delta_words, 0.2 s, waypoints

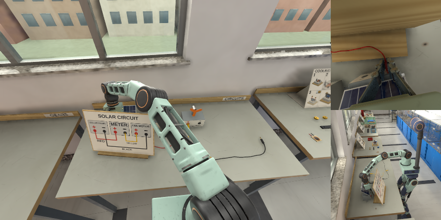R -302 673 493, -1 96 -29, -100 -4 -8, 11. Base. Camera 728, 0 71 71, 100 0 0

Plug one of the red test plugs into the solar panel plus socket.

R right 1 near 1 tipnear 1 close 11 B500500500
